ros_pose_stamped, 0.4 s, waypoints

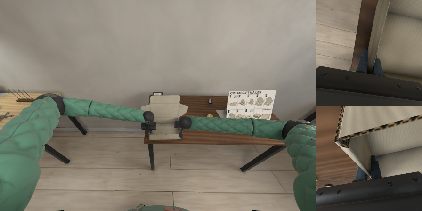R 704 -179 51, 54 1 -84, 0 100 1, 9. L 655 70 37, 14 2 -99, -1 -100 -2, 9. Base. Head 0 41. Camera 149 -1 776, 74 0 -67, 0 -100 0
right_pose: {position: {x: 0.7044, y: -0.1787, z: 0.0510}, orientation: {x: -0.001, y: 0.960, z: 0.004, w: 0.281}}
right_gripper: {position: 0.0093}
left_pose: {position: {x: 0.6553, y: 0.0704, z: 0.0371}, orientation: {x: -0.997, y: 0.005, z: -0.072, w: 0.009}}
left_gripper: {position: 0.0094}
base: {forward: 0.0000, left: 0.0000, turn_left: 0.000}
head: {pan: 0.000, tilt: 0.721}

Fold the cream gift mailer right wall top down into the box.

right_pose: {position: {x: 0.7038, y: -0.1791, z: 0.0357}, orientation: {x: 0.003, y: 0.959, z: -0.001, w: 0.282}}
right_gripper: {position: 0.0084}
left_pose: {position: {x: 0.6542, y: 0.0708, z: 0.0375}, orientation: {x: -0.997, y: 0.008, z: -0.070, w: 0.014}}
left_gripper: {position: 0.0086}
